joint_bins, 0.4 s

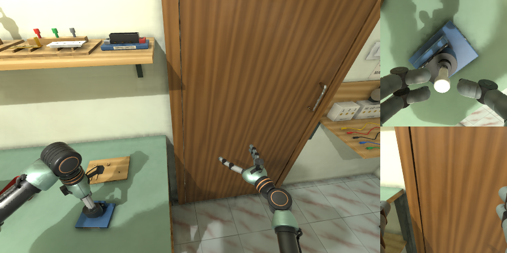R joints 6 -2 92 67 -32 19, 652 -105 154, 86 50 -7, 50 -86 4, 126, tips 0 -75 146, 12 74 147, -12 74 147. L joints -4 56 120 55 -104 79, 383 411 115, 1 7 -100, -59 -81 -6, 28, tips 0 23 129, 12 -22 131, -12 -22 130. Torso joints 726. Base. Camera 138 15 699, 77 12 -63, 16 -99 0

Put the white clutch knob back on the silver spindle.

128 128 128 128 128 128 255 128 128 128 128 128 128 128 128 128 130 155 145 145 139 149 54 128 128 128 128 128 128 128 128 128 128 128 128 128
